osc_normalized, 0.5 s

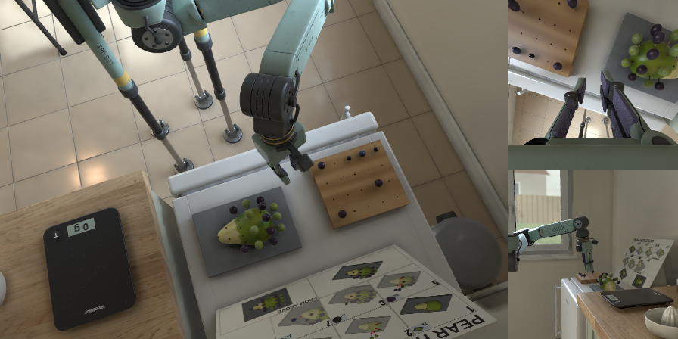R 669 39 959, 19 4 -98, 2 -100 -4, 25. Base. Camera 861 -132 1699, -30 14 -94, 59 81 -6

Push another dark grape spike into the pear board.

[0.089, 0.231, -0.025, -0.183, 0.244, 0.418, 0.59, 0.000, 0.000, 0.000]
